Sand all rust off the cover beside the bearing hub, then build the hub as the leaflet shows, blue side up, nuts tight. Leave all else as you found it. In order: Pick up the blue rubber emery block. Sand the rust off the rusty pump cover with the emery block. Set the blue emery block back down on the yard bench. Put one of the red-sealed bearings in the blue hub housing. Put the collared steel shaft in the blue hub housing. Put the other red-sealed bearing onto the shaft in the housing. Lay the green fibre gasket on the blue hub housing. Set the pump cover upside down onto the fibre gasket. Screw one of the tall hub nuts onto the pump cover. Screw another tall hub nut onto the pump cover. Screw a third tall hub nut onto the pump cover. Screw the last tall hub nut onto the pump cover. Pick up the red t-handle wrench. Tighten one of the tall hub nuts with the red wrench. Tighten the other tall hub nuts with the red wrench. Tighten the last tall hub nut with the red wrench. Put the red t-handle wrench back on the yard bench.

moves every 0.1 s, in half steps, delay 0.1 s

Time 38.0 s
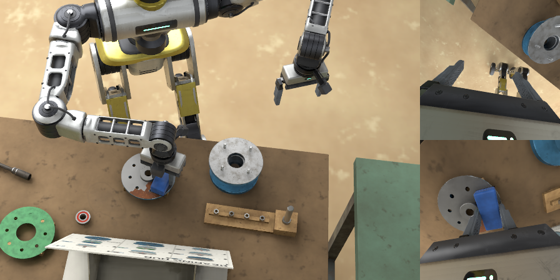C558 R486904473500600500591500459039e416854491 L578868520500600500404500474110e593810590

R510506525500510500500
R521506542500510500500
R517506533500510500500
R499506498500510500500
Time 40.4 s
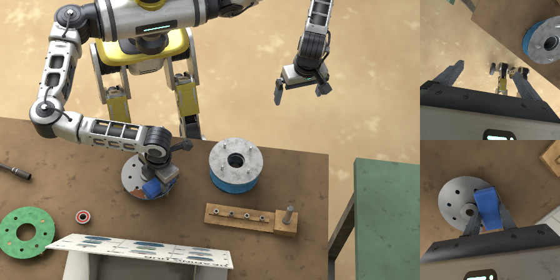C558 R483904471500600500565500424039e414855492 L578868520500600500404500474110e593810590

R522506518500510500500
R538506530500510500500
R528506521500510500500
R498506500500510500500
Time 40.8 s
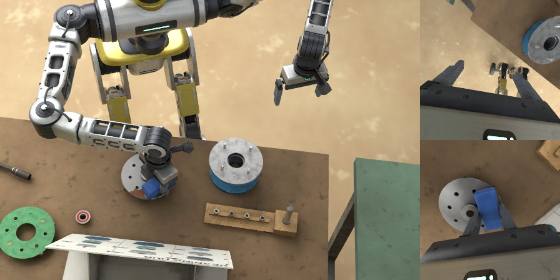C558 R485904472500600500559500419039e416855492 L578868520500600500404500474110e593810590

R468506478500510500500
R452506468500512500500
R461506476500512500500
R494506499500510500500
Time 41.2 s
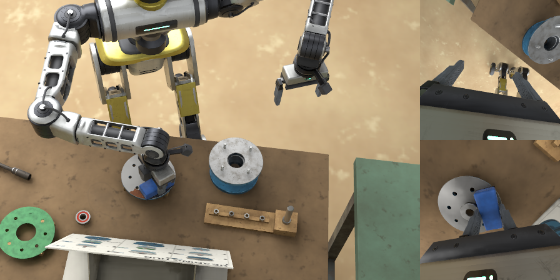C558 R481904470500600500553500415039e413855492 L578868520500600500404500474110e593810590

R525506514500510500500
R542506523500510500500
R531506516500510500500
R496506499500510500500
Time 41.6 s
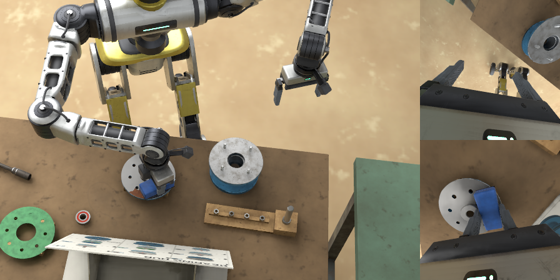C558 R484904471500600500546500411039e415855492 L578868520500600500404500474110e593810590

R465506483500510500500
R446506477500512500500
R457506483500512500500
R494506499500510500500
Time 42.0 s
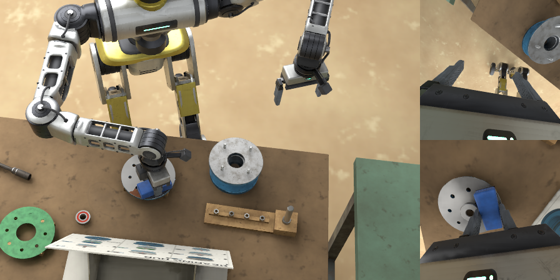C558 R478904469500600500538500407039e410855492 L578868520500600500404500474110e593810590

R520506509500508500500
R520506509
hold
hold
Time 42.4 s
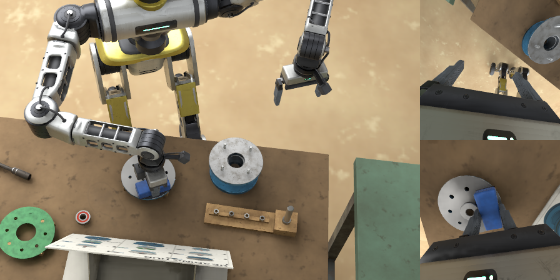C558 R480904470500600500534500406039e412855492 L578868520500600500404500474110e593810590

R504506501
R519506507500502500500
R534506512
R517506506500504500500
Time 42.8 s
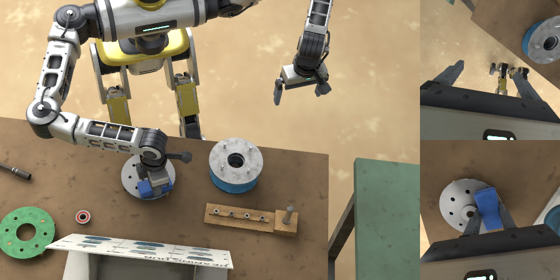C558 R482904470500600500533500406039e413855492 L578867520500600500404500474110e593810590

R479506493
R452506484500504500500
R447506483500504500500
R477506492500504500500
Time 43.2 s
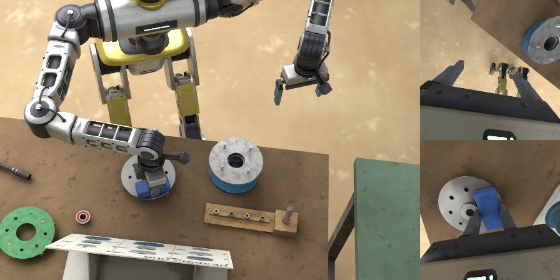C558 R478904469500600500530500405039e411855492 L578868520500600500404500474110e593810590

R517506504500504500500
R542506512500504500500
R548506514500504500500
R519506507500504500500
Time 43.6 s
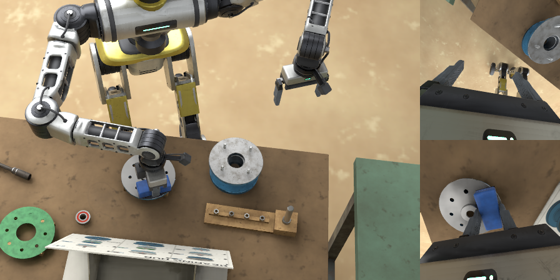C558 R483904470500600500527500404039e414855492 L578868520500600500404500474110e593810590

R481506495
R451506488500504500500
R444506484500504500500
R477506492500504500500
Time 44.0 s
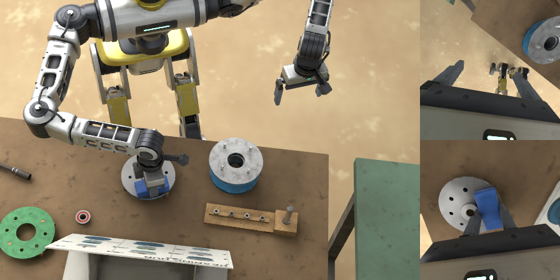C558 R476904469500600500525500403039e409856493 L578868520500600500404500474110e593810590

R517506504500504500500
R545506511500504500500
R549506512500504500500
R519506505
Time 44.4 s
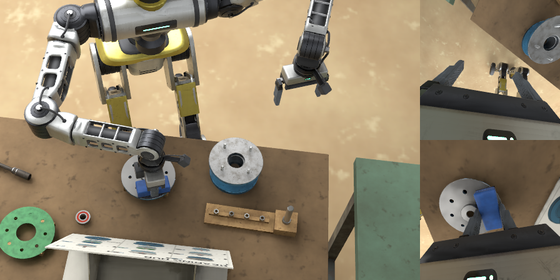C558 R481904470500600500522500402039e412856492 L578868520500600500404500474110e593810590

R479506495500502500500
R451506490500504500500
R445506489500506500500
R477506494
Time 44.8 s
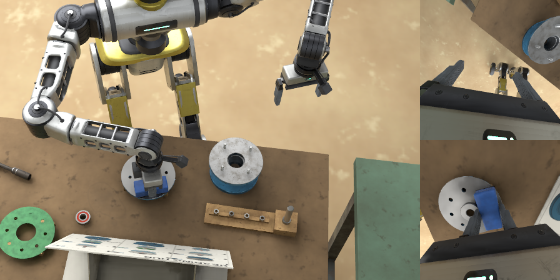C558 R477904469500600500519500402039e410856492 L578868520500600500404500474110e593810590

R518506502500504500500
R545506509
R551506510500504500500
R518506502
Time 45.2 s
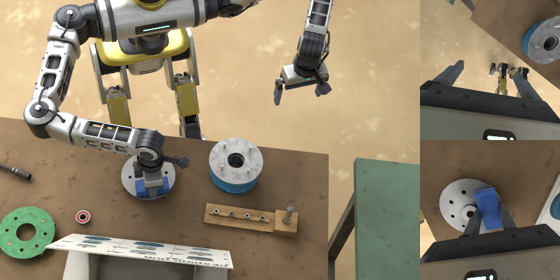C558 R482904470500600500516500401039e413856492 L578868520500600500404500474110e593810590

R478506497500504500500
R450506492500504500500
R445506491500504500500
R476506496500504500500
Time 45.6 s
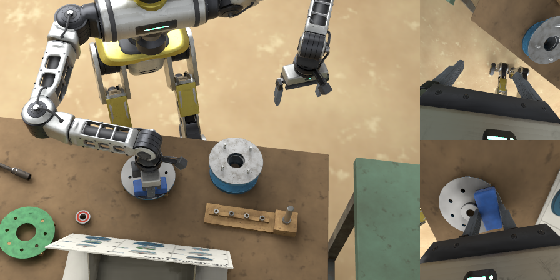C558 R475904469500600500513500401039e407856493 L578868520500600500404500474110e593810590

R518506502
R547508503
R553506501
R521506497500498500500
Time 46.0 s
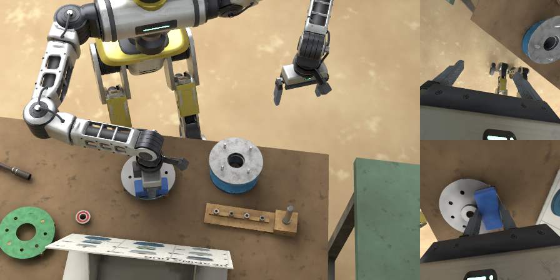C558 R481904469500600500512500401039e413856492 L578868520500600500404500474110e593810590

R481506495500496500500
R453506491500496500500
R449506490500496500500
R481506495
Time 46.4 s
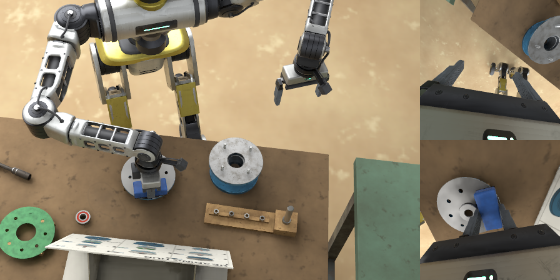C558 R476904468500600500515500401039e408856493 L578868520500600500404500474110e593810590

R520508501500496500500
R548506506
R554506507500496500500
R522506503500496500500
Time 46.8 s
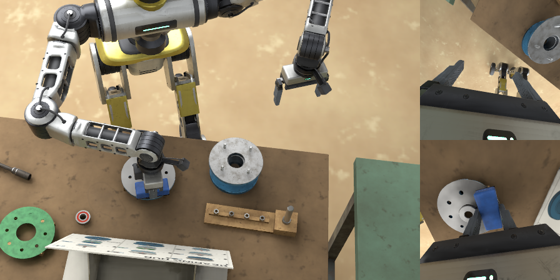C558 R482904468500600500517500401039e414856492 L578868520500600500404500474110e593810590

R483506496500496500500
R455506491500496500500
R448506487
R479508493500496500500
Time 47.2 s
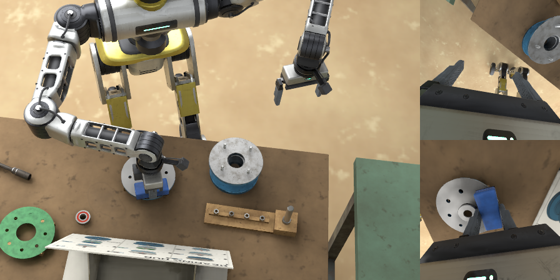C558 R476904467500600500519500402039e409856493 L578868520500600500404500474110e593810590

R520508501
R548506507500496500500
R553506511500496500500
R521506505500496500500
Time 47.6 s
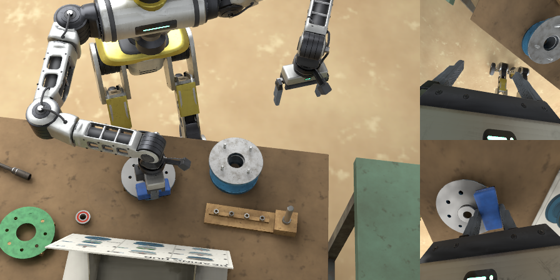C558 R481904468500600500521500402039e413856492 L578868520500600500404500474110e593810590

R483506496500496500500
R456506487500496500500
R450506486
R479508493500496500500
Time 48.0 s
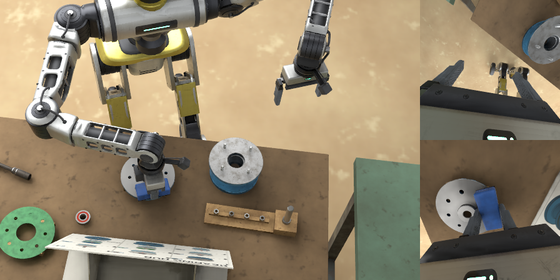C558 R477904467500600500524500403039e410856492 L578868520500600500404500474110e593810590

R520508503500496500500
R547506509500496500500
R552506513500496500500
R521506505500496500500
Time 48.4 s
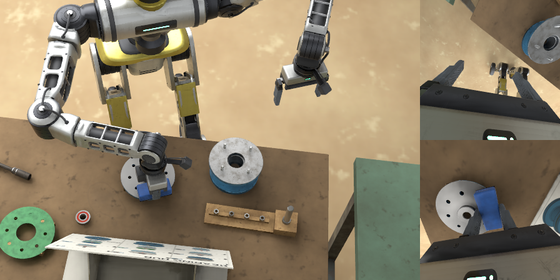C558 R483904468500600500526500403039e416856492 L578868520500600500404500474110e593810590

R483506494500496500500
R456506485500496500500
R450506484
R479508493500498500500
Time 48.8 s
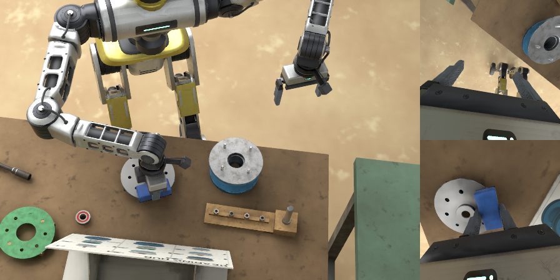C558 R479904466500600500529500404039e413856492 L578868520500600500404500474110e593810590

R518508502500496500500
R529508507
R519508505
hold
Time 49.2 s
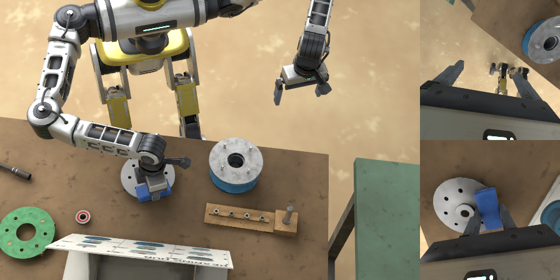C558 R480904466500600500530500405039e413856492 L578868520500600500404500474110e593810590

hold
R502490500500494500500
R502478500500488500500
R498468501498476500500
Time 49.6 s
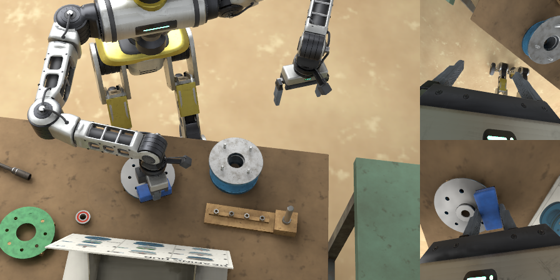C558 R481903467500600500533500406039e414856492 L578868520500600500404500474110e593810590

R493468504500466500500
R488474507500452500500
R487484511500440500500
R483490512500436500500
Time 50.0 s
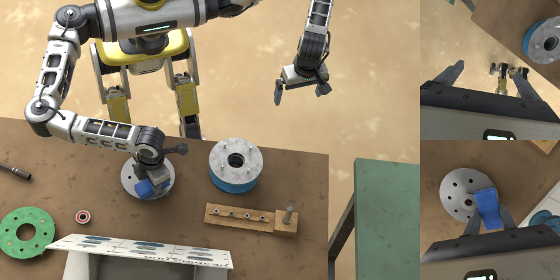C558 R479897468500600499564500423039e411853492 L578868520500600500404500474110e593810590

R480492514500434500500
R480492514500432500500
R480492514500434500500
R480492514500434500500
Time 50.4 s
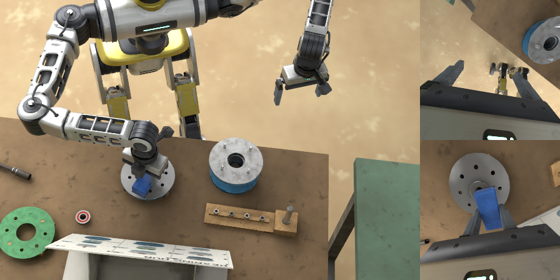C558 R475895471500600499593499462039e407852493 L578868520500600500404500474110e593810590

R478492513500432500500
R480492514500432500500
R478494513500434500500
R478496513500434500500
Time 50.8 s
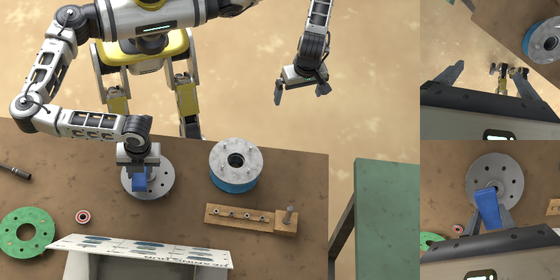C558 R470894474501600499599499511039e402852494 L578868520500600500404500474110e593810590

R478498515502432500500
R477500517502432500500
R475502517500432500500
R475502519500432500500
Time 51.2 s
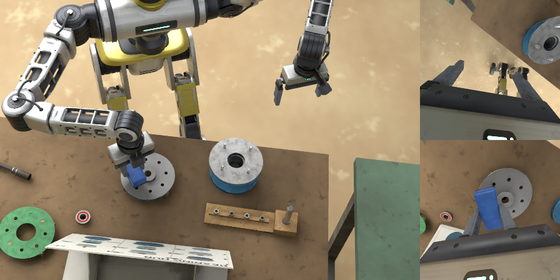C558 R466894477501600500585499552039e398852495 L578868520500600500404500474110e593810590

R474504521500434500500
R474504521500434500500
R475502519500432500500
R477502519500432500500
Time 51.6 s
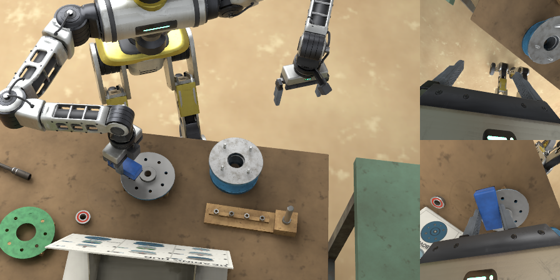C558 R460894482501600500544500590039e391853498 L578868520500600500404500474110e593810590

R477504517500434500500
R477504517500434500500
R477502519502432500500e474498514
R474502521502432500500
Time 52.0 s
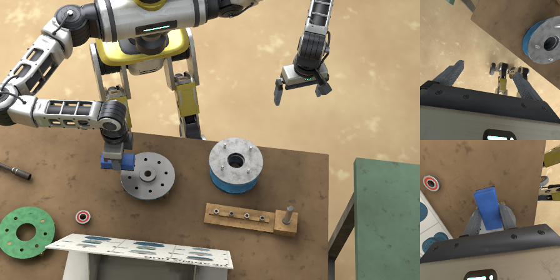C558 R455895486501600501496499600039e385854501 L578868520500600500404500474110e593809590

R474504521500432500500
R475506519500432500500
R477506517500434500500
R477508517500434500500
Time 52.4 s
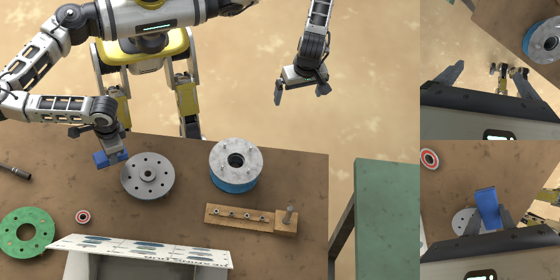C558 R449896490500600501448499586039e380854505 L578868520500600500404500474110e593809590

R480510516500432500500
R480510514500432500500
R482510514500432500500
R480512516500434500500
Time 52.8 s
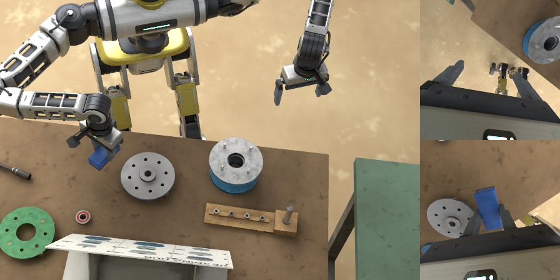C558 R445899493500600501414500550039e375855508 L578868520500600500404500474110e593809590

R480514516500434500500
R480512516500432500500
R480512516500432500500
R480512516500434500500
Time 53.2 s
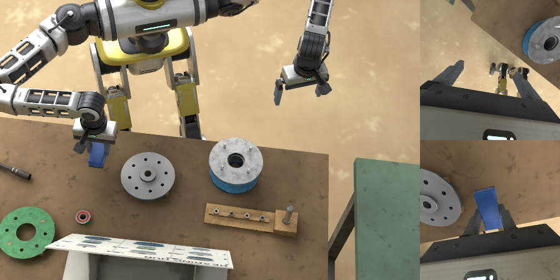C558 R441901496500600501400500509039e372856512 L578868520500600500404500474110e593809590

R482514514500438500500
R486518509500452500500
R490522506500466500500
R497524503
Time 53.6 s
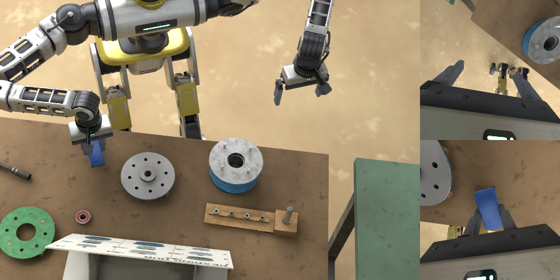C558 R438905498500600500405500469039e368856516 L578868520500600500404500474110e593809590

R500520502500494502500
R500512500
R500504500500500500500
hold
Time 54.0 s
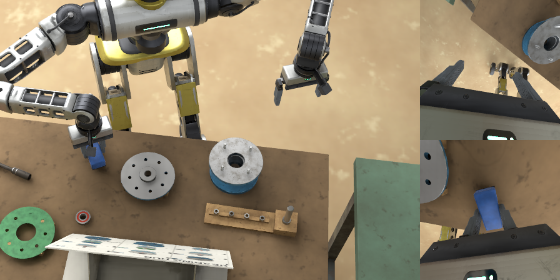C558 R438908499499600500407499464039e368858516 L578868520500600500404500474110e593809590

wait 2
R500500500
R500504500
R498506500
R498506501
R500506502
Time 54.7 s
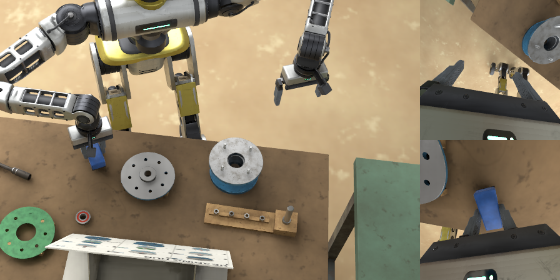C558 R437909499499600500406500465039e368858517 L578868520500600500404500474110e593809590

R500506500
R500506498
R500506500
R500506502
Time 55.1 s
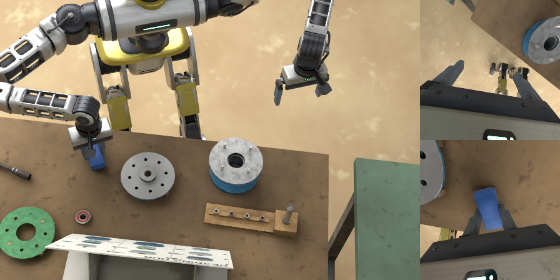C558 R437911499499600500406500465039e368859517 L578868520500600500404500474110e593809590

R498506501
R498506500
R500500500
hold
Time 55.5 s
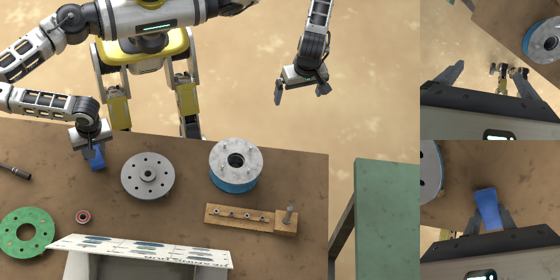C558 R437911499500600500407500465039e367859517 L578868520500600500404500474110e593809590

hold
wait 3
R498500500500500500523
hold
hold
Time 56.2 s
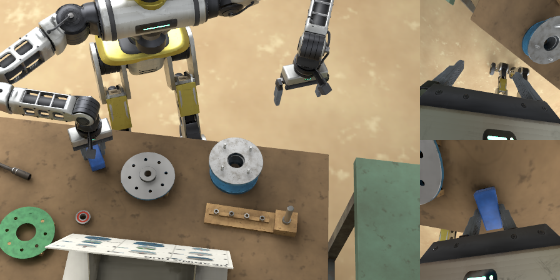C558 R437911499500600500406500465061e367859517 L578868520500600500404500474110e593809590

hold
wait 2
R500494500
R502484500
R502470500
